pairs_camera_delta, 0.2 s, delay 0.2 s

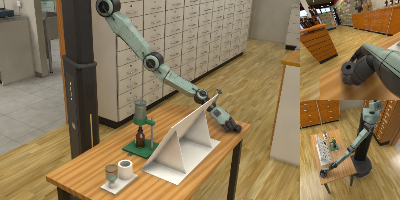R 488 152 1906, 70 61 38, 16 38 -91, 37, tips 19 17 149, 19 95 150, 8 52 89, -13 48 79. Base. Camera 884, 2 -92 -38

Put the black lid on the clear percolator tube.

position x=+0 y=+0 z=+0 grip=-19 thumb thumb_x=+1 thumb_y=+12 thumb_z=-1 index index_x=+1 index_y=-13 index_z=-1 middle middle_x=+0 middle_y=+0 middle_z=-4 ring ring_x=+0 ring_y=+0 ring_z=-4 | base forward=+0 left=+0 turn_left=+0.0
